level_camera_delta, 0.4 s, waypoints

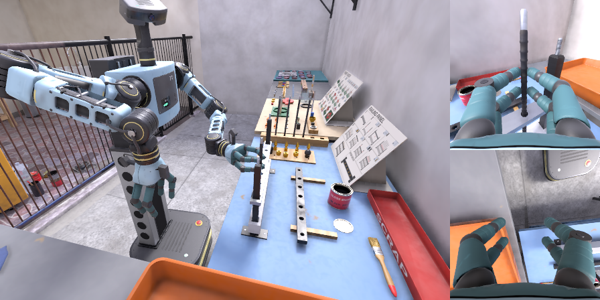R -195 396 456, 0 100 1, 38 0 92, 59, tips 19 -38 131, 19 37 131, -19 37 131, -19 -37 131. L 100 380 611, 71 0 -71, -71 1 -71, 7, tips 19 10 131, 19 -13 131, -19 -13 131, -19 11 131. Base. Camera 618, -1 47 88, 100 3 0

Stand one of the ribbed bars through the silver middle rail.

R500500500500500500501t500500500i500500500m500500500r500500500 L500519501500500500493t500496499i500505498m500504498r500497499 B500500500
